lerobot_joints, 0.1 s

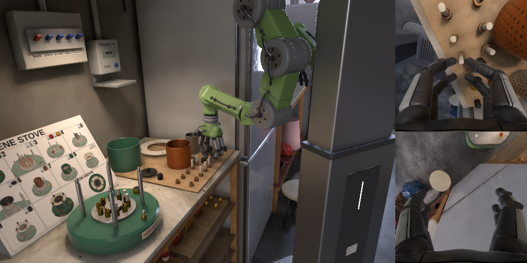R joints 14 -21 87 51 107 163 2, 465 -296 271, 0 0 -100, 0 100 0, 126, tips 18 -74 147, 18 74 147, -18 74 147, -18 -74 147. L joints 10 -38 40 95 139 120 -30, 322 242 54, 0 0 -100, 93 36 0, 17, tips 18 16 147, 18 -16 147, -18 -16 146, -18 16 147. Torso joints 797. Base. Camera -660 726 542, 87 -37 -33, -41 -91 -4
{"right_j1.pos": 14.3, "right_j2.pos": -20.5, "right_j3.pos": 87.5, "right_j4.pos": 50.8, "right_j5.pos": 106.7, "right_j6.pos": 162.9, "right_j7.pos": 2.4, "right_grip.pos": 100, "right_thumb_x.pos": 18.4, "right_thumb_y.pos": -73.8, "right_thumb_z.pos": 146.7, "right_index_x.pos": 18.4, "right_index_y.pos": 73.6, "right_index_z.pos": 146.7, "right_middle_x.pos": -18.4, "right_middle_y.pos": 73.6, "right_middle_z.pos": 146.7, "right_ring_x.pos": -18.4, "right_ring_y.pos": -73.7, "right_ring_z.pos": 146.7, "left_j1.pos": 10.4, "left_j2.pos": -38.0, "left_j3.pos": 40.0, "left_j4.pos": 95.1, "left_j5.pos": 139.0, "left_j6.pos": 120.1, "left_j7.pos": -30.5, "left_grip.pos": 13, "left_thumb_x.pos": 18.3, "left_thumb_y.pos": 16.1, "left_thumb_z.pos": 146.7, "left_index_x.pos": 18.4, "left_index_y.pos": -16.4, "left_index_z.pos": 146.5, "left_middle_x.pos": -18.4, "left_middle_y.pos": -16.0, "left_middle_z.pos": 146.5, "left_ring_x.pos": -18.4, "left_ring_y.pos": 15.8, "left_ring_z.pos": 146.5, "t1.pos": 796.8, "forward.pos": 0.0, "left.pos": 0.0, "turn_left.pos": 0.0}

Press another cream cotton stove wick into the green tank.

{"right_j1.pos": 14.3, "right_j2.pos": -20.6, "right_j3.pos": 87.5, "right_j4.pos": 50.8, "right_j5.pos": 106.7, "right_j6.pos": 162.9, "right_j7.pos": 2.4, "right_grip.pos": 100, "right_thumb_x.pos": 18.4, "right_thumb_y.pos": -73.8, "right_thumb_z.pos": 146.7, "right_index_x.pos": 18.4, "right_index_y.pos": 73.6, "right_index_z.pos": 146.7, "right_middle_x.pos": -18.4, "right_middle_y.pos": 73.6, "right_middle_z.pos": 146.7, "right_ring_x.pos": -18.4, "right_ring_y.pos": -73.6, "right_ring_z.pos": 146.7, "left_j1.pos": 10.8, "left_j2.pos": -38.0, "left_j3.pos": 39.9, "left_j4.pos": 95.1, "left_j5.pos": 139.1, "left_j6.pos": 120.0, "left_j7.pos": -30.8, "left_grip.pos": 13, "left_thumb_x.pos": 18.3, "left_thumb_y.pos": 16.2, "left_thumb_z.pos": 146.7, "left_index_x.pos": 18.4, "left_index_y.pos": -16.4, "left_index_z.pos": 146.4, "left_middle_x.pos": -18.4, "left_middle_y.pos": -15.4, "left_middle_z.pos": 146.8, "left_ring_x.pos": -18.4, "left_ring_y.pos": 15.4, "left_ring_z.pos": 146.7, "t1.pos": 796.8, "forward.pos": 0.0, "left.pos": 0.2, "turn_left.pos": 0.0}
